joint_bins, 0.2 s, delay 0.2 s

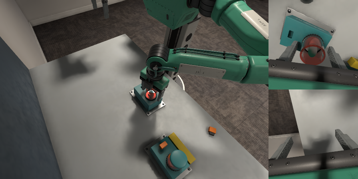R joints 97 38 -77 123 -76 101 -94, 439 -122 261, 0 0 -100, 0 100 0, 110. L joints 80 70 -87 122 83 -86 62, 469 340 88, 0 0 -100, -18 98 0, 78. Torso joints 642. Camera 751 578 621, -35 -46 -82, -80 60 1

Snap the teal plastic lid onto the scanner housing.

128 128 128 128 128 128 128 255 128 130 129 133 128 127 131 180 128
